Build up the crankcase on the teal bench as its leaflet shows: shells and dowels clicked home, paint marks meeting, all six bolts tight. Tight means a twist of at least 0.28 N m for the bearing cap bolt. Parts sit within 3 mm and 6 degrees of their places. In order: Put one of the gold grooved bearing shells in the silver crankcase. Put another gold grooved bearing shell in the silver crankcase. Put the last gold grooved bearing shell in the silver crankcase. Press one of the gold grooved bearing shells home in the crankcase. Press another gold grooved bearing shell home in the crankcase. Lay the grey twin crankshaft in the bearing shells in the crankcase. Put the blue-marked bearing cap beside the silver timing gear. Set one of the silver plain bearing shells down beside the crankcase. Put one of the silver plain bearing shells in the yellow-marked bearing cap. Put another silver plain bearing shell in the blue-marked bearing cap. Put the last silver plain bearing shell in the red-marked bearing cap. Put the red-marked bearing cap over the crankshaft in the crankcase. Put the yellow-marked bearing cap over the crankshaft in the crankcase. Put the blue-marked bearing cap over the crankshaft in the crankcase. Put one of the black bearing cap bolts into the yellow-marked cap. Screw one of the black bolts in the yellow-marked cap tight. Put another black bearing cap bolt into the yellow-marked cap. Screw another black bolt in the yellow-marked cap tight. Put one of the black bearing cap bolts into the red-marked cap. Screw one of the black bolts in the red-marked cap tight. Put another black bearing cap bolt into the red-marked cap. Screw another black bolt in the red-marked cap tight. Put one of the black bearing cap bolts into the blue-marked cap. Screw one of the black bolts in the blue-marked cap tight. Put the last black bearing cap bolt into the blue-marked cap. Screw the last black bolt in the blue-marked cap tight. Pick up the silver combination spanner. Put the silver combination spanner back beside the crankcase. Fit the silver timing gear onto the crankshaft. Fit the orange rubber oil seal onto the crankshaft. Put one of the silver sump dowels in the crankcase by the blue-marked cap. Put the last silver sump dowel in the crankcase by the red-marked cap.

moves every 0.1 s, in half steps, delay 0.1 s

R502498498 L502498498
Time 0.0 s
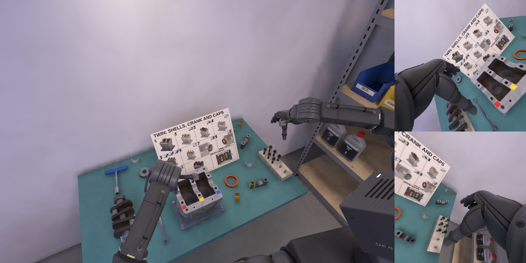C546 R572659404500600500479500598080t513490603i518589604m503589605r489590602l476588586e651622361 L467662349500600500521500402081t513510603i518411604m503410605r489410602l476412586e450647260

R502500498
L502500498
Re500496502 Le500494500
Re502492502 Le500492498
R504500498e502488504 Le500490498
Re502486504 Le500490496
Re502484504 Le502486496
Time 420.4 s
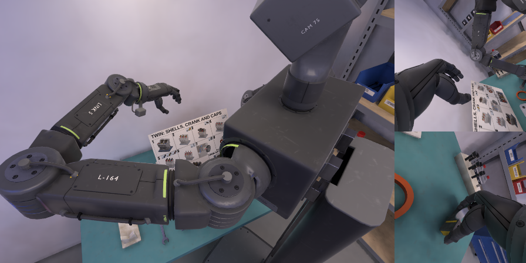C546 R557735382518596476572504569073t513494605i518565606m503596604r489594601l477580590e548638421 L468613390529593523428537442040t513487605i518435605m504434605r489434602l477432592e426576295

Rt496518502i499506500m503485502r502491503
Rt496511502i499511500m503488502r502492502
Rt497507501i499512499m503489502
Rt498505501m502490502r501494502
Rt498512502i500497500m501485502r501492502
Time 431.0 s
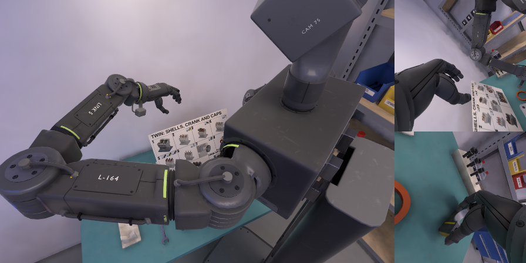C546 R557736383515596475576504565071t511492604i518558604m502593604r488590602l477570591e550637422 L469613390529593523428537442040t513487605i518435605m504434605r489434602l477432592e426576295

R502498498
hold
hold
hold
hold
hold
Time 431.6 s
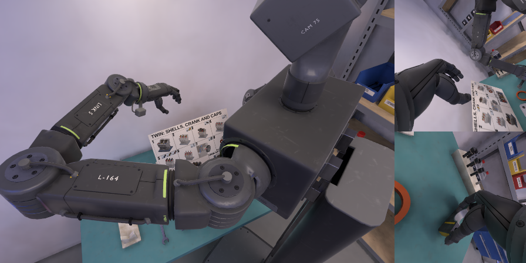C546 R557735383515596476576504564070t511492604i518557605m502593604r488590602l477570591e550637423 L468613390529593523428537442040t513487605i518435605m504434605r489434602l477432592e426576295

Rt501520503i499499500m502484502r501493502
Rt500502500i499500500m500499500r500499500
Rt500499500i500501500m500501500r500501500l500501500
Rt500499499i500502500m500501499r500502499l500502500
Rt500498499i500503500m500502498r500502499l500503500
Rt500498498i500504500m500502498r500503498
Rt500492496i500512501m501507495r501507495l501507499
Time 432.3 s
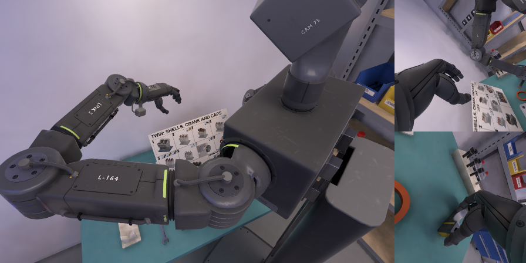C546 R557735383516596476576504565075t512490603i518559605m502595603r488593601l476572591e550638422 L468613390529593523428537442040t513487605i518435605m504434605r489434602l477432592e426576295

Rt502486492i500523501m501510492r501511493l500517493
Rt498483489i500531496m501513490r501515488l500522487
Rt499488491i500528491l499521485
Rt500494494i500521489r500506495
Rt502499498i500513492r500500501
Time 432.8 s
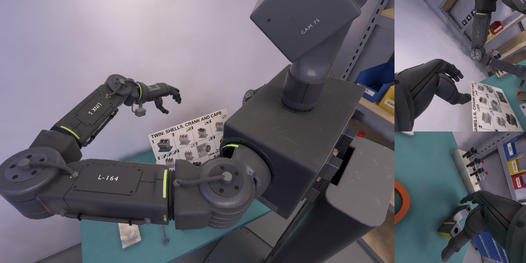C546 R557735383516596476576504565080t511472592i518592602m503609592r489608590l477595581e550638422 L468613390529593523428537442040t513487605i518435605m504434605r489434602l477432592e426576295

Rt501501501m501499501r500497503
Rt500502502m501497502r500496503
Rt500503503m500496503
Rm500496503
hold
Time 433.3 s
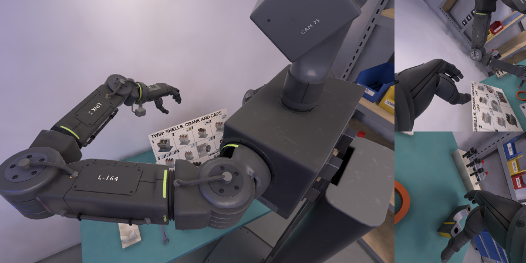C546 R557735383516596476576504565080t512472592i518605594m504608593r489606591l475601575e550638422 L468613390529593523428537442040t513487605i518435605m504434605r489434602l477432592e426576295

hold
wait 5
R502502500496502496500
R502504500490506492500
R502506498482508487500
R502508498473510481500
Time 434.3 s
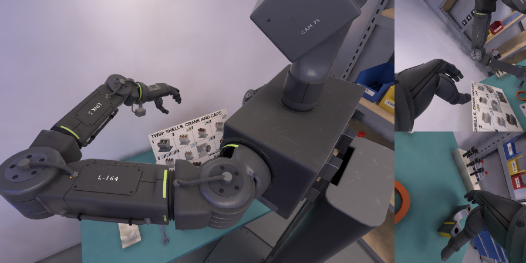C546 R558736383517595474577504564080t513473593i518605594m503605595r489606592l475601575e550638422 L468613390529593523428537442040t513487605i518435605m504434605r489434602l477432592e426576295

R500508498469512479500
R500510498467514479500
R500510498467514479500
R502510498469512479500
R502510498471512479500
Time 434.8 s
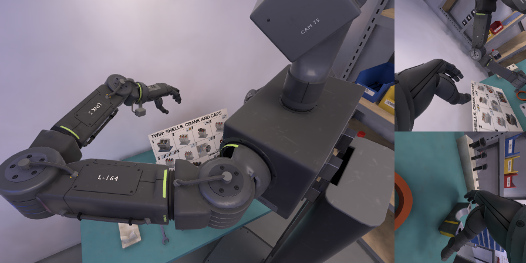C546 R558737382528584453583504556080t513473593i518605594m503605595r489606592l475601575e552638422 L468613390529593523428537442040t513487605i518435605m504434605r489434602l477432592e426576295

R502508496473510483500
R502506496480508487500
R502504498486506490500
R502502498492504494500
hold
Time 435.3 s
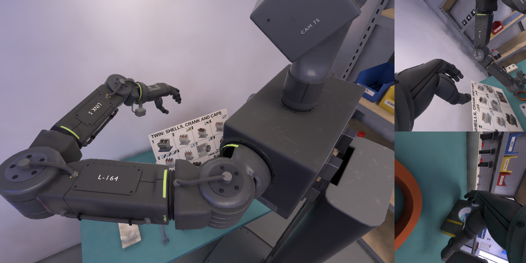C546 R558739381534571438587503550080t513473593i518605594m503605595r489606592l475601575e552642419 L468613390529593523428537442040t513487605i518435605m504434605r489434602l477432592e426576295

hold
hold
hold
hold
R502500500
hold
hold
R502500500
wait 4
R500500498t500504503i500494504m500496504r500495504l501495505
Rt500509506i500489508m500490508r500490507l501490509
Rt500511507i500487508m500488508r500488508l501489509
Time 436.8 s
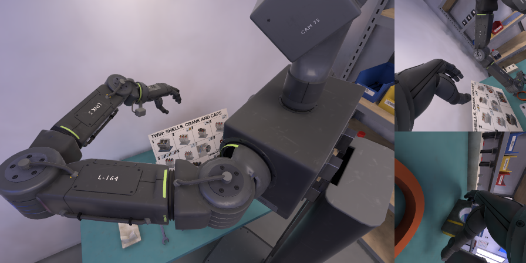C546 R558739381534569436587502549080t513474594i518604595m503605596r489605593l476600576e552642418 L468613390529593523428537442040t513487605i518435605m504434605r489434602l477432592e426576295

Ri500487507m500487506r500488507l500490508
R500498498i500499499m500486503r500488504l500493504
Rt500495497i500499500m500496501r500493502
Rt500504501i499492503
Rt500521505i499483505m500497500r500497501
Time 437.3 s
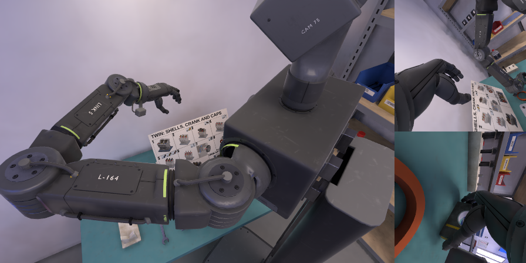C546 R558739381534569436587502549080t513483600i518594601m503589604r489588602l477584588e552642418 L469613390529593523428537442040t513487605i518435605m504434605r489434602l477432592e426576295

Rt502534506i499475506m500489502r500494501l499502499
Rt501532505r501493501l499501500
Rm500489502
Rt500529503i499477504m500488501r501492501
Rt500529503
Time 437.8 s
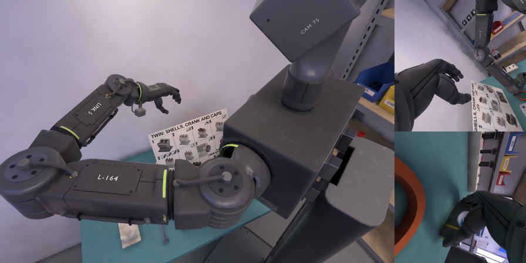C546 R558739381534569436587503549080t514487602i518589604m503588605r489587602l476584588e552642418 L468613390529593523428537442040t513487605i518435605m504434605r489434602l477432592e426576295

Rt499529503
Rt500531502i499478503m500486500r501494501
Rt499485498i500510497m500503499r500501499l500498501
Rt499482499i501515496m500505499
hold
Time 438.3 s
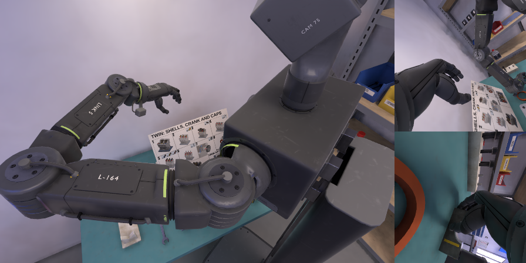C546 R558739381534569436587503549043t514516605i517569608m503575606r490580603l476584588e552642418 L469613390529593523428537442040t513487605i518435605m504434605r489434602l477432592e426576295

Ri500504499
hold
Ri500498501
hold
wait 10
R496486510t500505500i500495500m500495500r500494500l501497501
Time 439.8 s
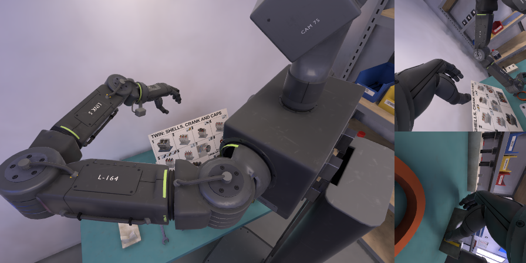C546 R558739381534569436587502549071t513497605i518581605m503581605r490582602l476582589e552642418 L468613390529593523428537442040t513487605i518435605m504434605r489434602l477432592e426576295

R493470522502500502500
R495444532506502508500i500495500m500495500r500494500
R501422536512506512500t500504500i500496500m500495500r500496500l500496502
R511404536517508518500i500498500m500499500
R517396532521510519500t500515500i500493500m500496500
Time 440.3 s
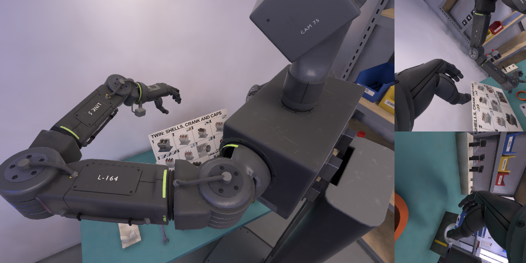C546 R557730386530574439588504548058t513503605i518574605m503574605r490574602l477577591e554636426 L468613390529593523428537442040t513487605i518435605m504434605r489434602l477432592e426576295

R521394527521510521500t500501500i500499500m500499500
R523394523521510521500t500509500i500494500m500496500
R521402521519510519500t500495500i500502500m500501500
R519416517517508518500m500501500
R514434514514508514500
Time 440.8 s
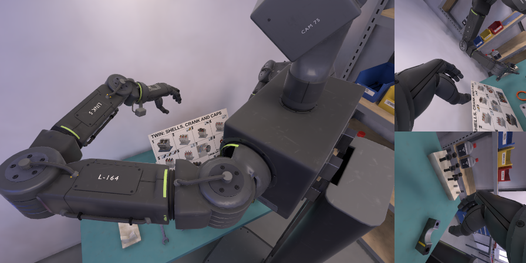C546 R560709393514585450590511543049t513510605i518571605m503572605r490574602l477575592e567618441 L469613390529593523428537442040t513487605i518435605m504434605r489434602l477432592e426576295

R510452510510506510500
R506472504
hold
hold
R502498498
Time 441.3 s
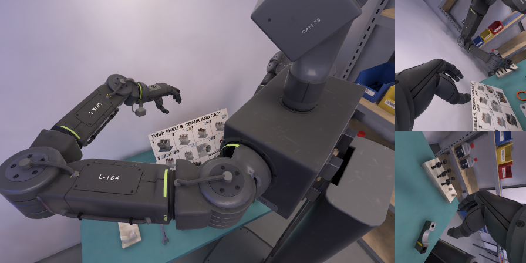C546 R562701395507589454590514541054t513506605i518573605m503573605r490574602l477575592e575611444 L469613390529593523428537442040t513487605i518435605m504434605r489434602l477432592e426576295

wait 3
R500496492498504500500
R495492482492510500500
R489488468486516500500
R483482454478526499500e502496502
R474472443470534499500
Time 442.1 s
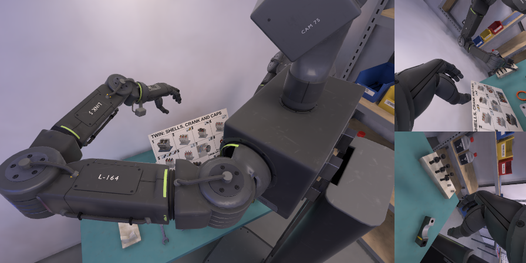C546 R560700391504586450592516535054t513506605i518573605m503573605r490574602l477575592e576610444 L469613390529593523428537442040t513487605i518435605m504434605r489434602l477432592e426576295

R460462433462544501500
R444450426456554501500e516494502
R426438422452562503500
R406424427448572506500e522492501
R386408435444580508500
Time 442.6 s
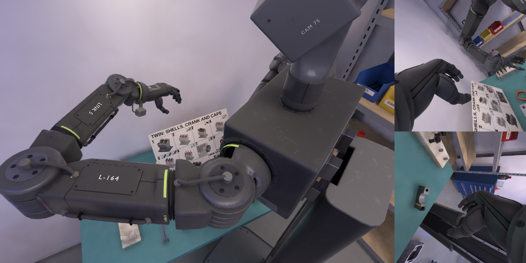C546 R549690376483569430598520496054t513506605i518573605m503573605r490574602l477575592e578610444 L469613390529593523428537442040t513487605i518435605m504434605r489434602l477432592e426576295

R367396454444588508500e530488499
R349384478442596508500
R336378507444602506500e534488497
R331374541444608504500e536488497
R334374575446612502500e536486497
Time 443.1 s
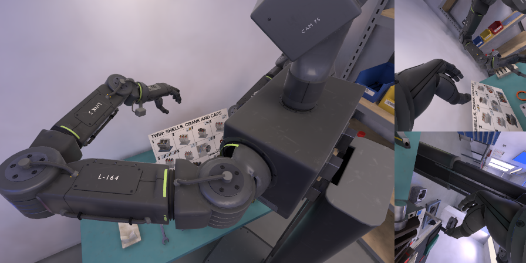C546 R519667370435541436573509432054t513506605i518573605m503573605r490574602l477575592e584608444 L469613390529593523428537442040t513487605i518435605m504434605r489434602l477432592e426576295

R343380607448614496500
R362390634450614489500e542486495
R386402653451610483500
R413418665451604477500e540482495
R439434664449598471500
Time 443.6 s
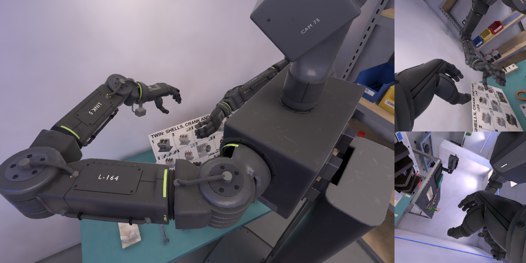C546 R487644396406533489503475403054t513506605i518573605m503573605r490574602l477575592e591604444 L469613390529593523428537442040t513487605i518435605m504434605r489434602l477432592e426576295

R465450655449588465500e536480493
R488462638447578462500
R505470618447566458500
R521478593445554458500e532480491
R530478569447542460500
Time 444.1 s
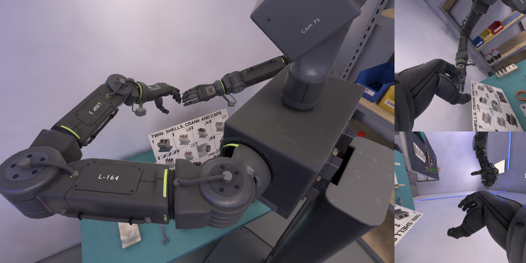C546 R482636426423560522443452433054t513506605i518573605m503573605r490574602l477575592e599600442 L469613390529593523428537442040t513487605i518435605m504434605r489434602l477432592e426576295

R535478545447532464500e528482491
R537476525449522467500
R536474507451516469500e522488491
R534470495453508475500
R532470485457504479500
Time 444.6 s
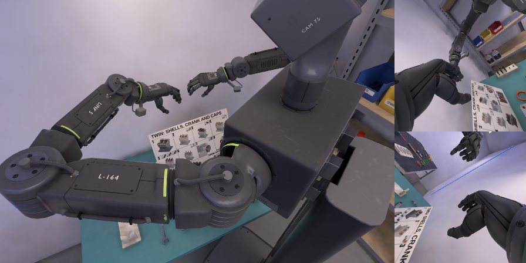C546 R490632434446583509420451465054t513506605i518573605m503573605r490574602l477575592e604595441 L469613390529593523428537442040t513487605i518435605m504434605r489434602l477432592e426576295

R528470483463500483500
R523472481470498487500
R518474483476496491500
R514480486484498494500
R508486490490498496500
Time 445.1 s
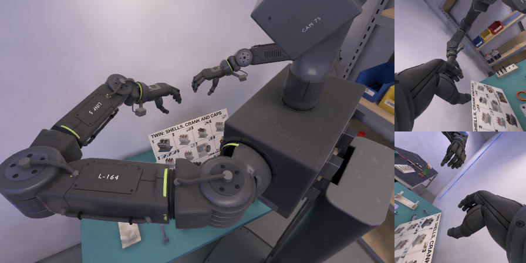C546 R495627430455588488415453476054t513506605i518573605m503573605r490574602l477575592e608592440 L469613390529593523428537442040t513487605i518435605m504434605r489434602l477432592e426576295

hold
hold
hold
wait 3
R500498494
hold
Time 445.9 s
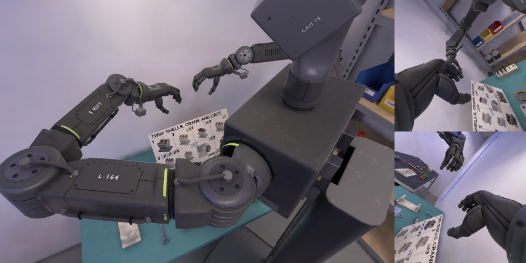C546 R496626429456589485414454477054t513506605i518573605m503573605r490574602l477575592e608592439 L469613390529593523428537442040t513487605i518435605m504434605r489434602l477432592e426576295

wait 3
Rt500499500i500501500
Rt500495500i500506501m500503501r500501500
Rt500490500i500508501m500509501r500506501l500503499
Rt500486499i500513499m500513500r500510501l500507497
Rt500488498i500510498m500513499r500513500l500510496
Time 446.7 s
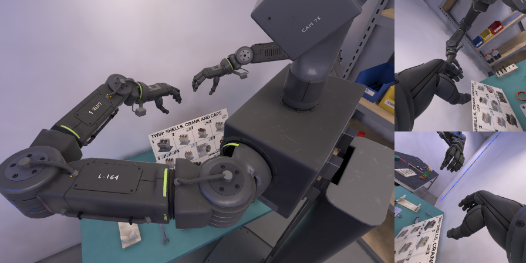C546 R496626429456589485414454477060t513503605i518577606m503575606r490574602l477575592e608592440 L469613390529593523428537442040t513487605i518435605m504434605r489434602l477432592e426576295

Rl500509496
Ri500502499r500506499l499508496
hold
hold
Rr500501500 L502502500
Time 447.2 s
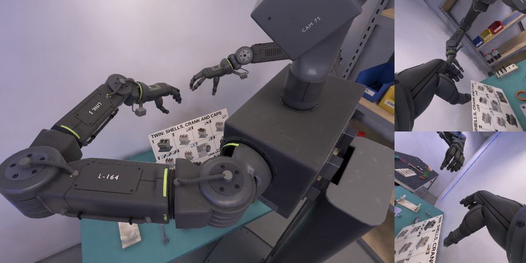C546 R496626429456589485414454477080t513489603i518587605m503589605r490589602l477587586e608592440 L469613390529593523428537442040t513487605i518435605m504434605r489434602l477432592e426576295

L510512508506500498500
L523532521512500494500
L537558539520500489500e499552534
L554588556528498487500e503574546
L572616568534490485500e512600558
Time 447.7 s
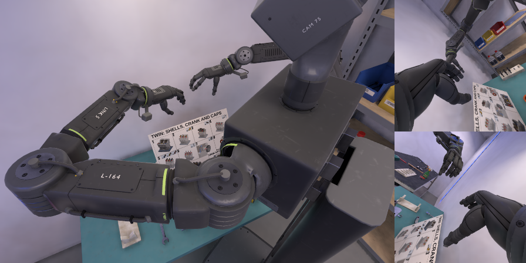C546 R496626429456589485414454477080t513489603i518586605m503590605r490590602l476588586e608592440 L472617394532591528429542444040t513487605i518435605m504434605r489434602l477432592e426580298

L588644573538482489500e522626561
L604670567536472493500e540650561
L620694552528464503500
L637710528518458513500
L654720495505458524500e607686531
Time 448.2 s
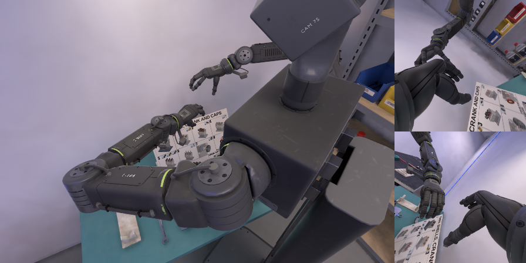C546 R496626429456589485414454477080t513489603i518586605m503590605r490590602l476588586e608592440 L492651410531579554440560447040t513487605i518435605m504434605r489434602l477432592e431605311

L669718461489462534500e628682514
L680706425473470543500e646668500
L687682392461482549500e656646487
L688648368453496549500e657622479
L680610361451510545500e651596476
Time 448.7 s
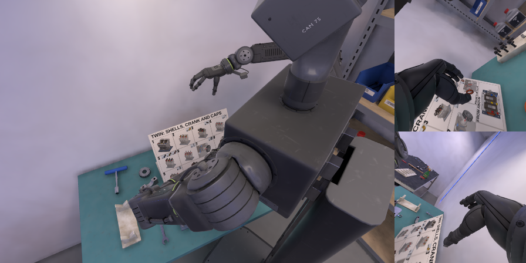C546 R496626429456589485414454477080t513489603i518586605m503590605r490590602l476588586e608592440 L522690403501587550442542430040t513487605i518435605m504434605r489434602l477432592e456641314

L662574365453518539500e637570476
L635544382459522531500e617548479
L603524407467520523500e592532483
L568510436478516515500
L535502465
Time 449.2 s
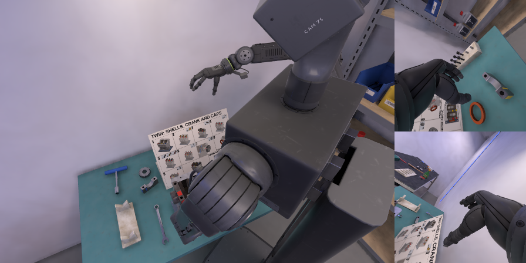C546 R496626429456589485414454477080t513489603i518586605m503590605r490590602l476588586e608592440 L554707375479595521428500430040t513487605i518435605m504434605r489434602l477432592e483656309

L514500484
hold
hold
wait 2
Lt500504501i500494500m500498500
Lt500518500i500479497m500487499r500493500l500498499
